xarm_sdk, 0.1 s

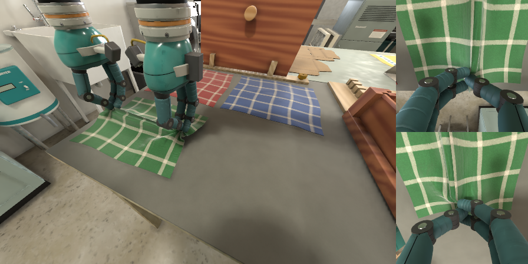R 344 150 42, 1 0 -100, 100 -3 1, 0, tips 0 0 141, 12 2 144, -12 1 143. L 351 343 42, 1 0 -100, -100 4 -1, 0, tips 0 13 143, 12 3 145, -12 3 144. Base. Head 25 45. Camera 181 34 220, 64 30 -71, 42 -91 0
right.set_servo_cartesian([344.5, 150.0, 41.9, 179.5, 0.3, 88.0])
right.set_gripper_position(0)
right.move_thumb(0.0, 0.2, 141.1)
right.move_index(11.5, 1.5, 143.9)
right.move_middle(-11.5, 0.7, 143.1)
left.set_servo_cartesian([351.2, 342.8, 41.7, -179.3, 0.1, -92.3])
left.set_gripper_position(0)
left.move_thumb(0.0, 13.3, 143.3)
left.move_index(11.5, 3.1, 144.7)
left.move_middle(-11.5, 2.6, 144.2)
base.move(0.0, 0.0, 0.0)
head.move(25.0, 45.1)

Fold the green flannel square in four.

right.set_servo_cartesian([344.3, 150.1, 52.9, 180.2, 0.0, 88.0])
right.move_thumb(0.0, 13.1, 133.0)
right.move_index(11.5, -10.5, 137.6)
right.move_middle(-11.5, -10.2, 137.9)
left.set_servo_cartesian([349.8, 343.3, 51.7, -179.8, -0.1, -92.3])
left.move_thumb(0.0, -4.5, 134.9)
left.move_index(11.5, 17.9, 136.4)
left.move_middle(-11.5, 16.4, 136.2)
base.move(0.1, 0.1, 0.0)
head.move(24.8, 45.0)
